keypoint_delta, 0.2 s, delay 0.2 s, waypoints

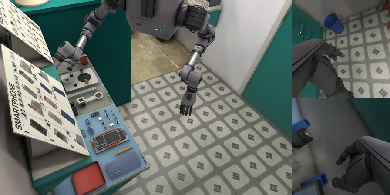R -556 859 914, -52 82 -24, -24 -41 -88, 17, tips 15 24 124, 22 68 125, 5 44 74, -11 40 66, -27 38 59. L 315 1031 896, 24 94 25, 48 -34 81, 96, tips 15 12 123, 26 -105 124, 5 -106 125, -16 -106 122, -40 -102 103. Base. Camera 1857, 4 73 68, 100 -5 0

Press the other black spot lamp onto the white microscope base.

R455525533472480563464488552t500500500i500501500m500500500r500500500l500501500 L500500500 B500500500
